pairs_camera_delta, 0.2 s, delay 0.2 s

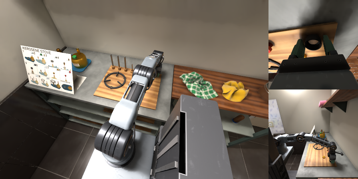R 171 -129 979, 0 61 79, 97 18 -14, 57. Base. Head -75 52. Camera 726, 0 -61 -79

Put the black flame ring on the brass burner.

position x=+0 y=+0 z=+0 grip=-6 | base forward=+0 left=+0 turn_left=+0.0 | head pan=+0.1 tilt=+0.0
